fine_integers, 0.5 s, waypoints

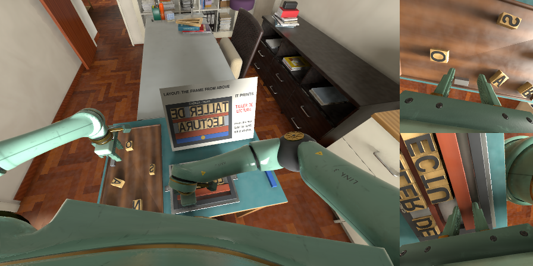R 240 70 35, 0 0 -100, -96 -29 0, 24. L 351 388 89, 0 0 -100, -96 -30 0, 47. Base. Camera 114 10 655, 56 8 -83, 13 -99 0
23959,6964,3465,25269,-18644,71,2424,35071,38763,8924,-25275,18618,14,4701,0,0,0

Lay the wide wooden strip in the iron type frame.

23800,6927,2810,25298,-18659,0,41,35001,38699,8865,-25219,18581,118,4701,30,33,-7
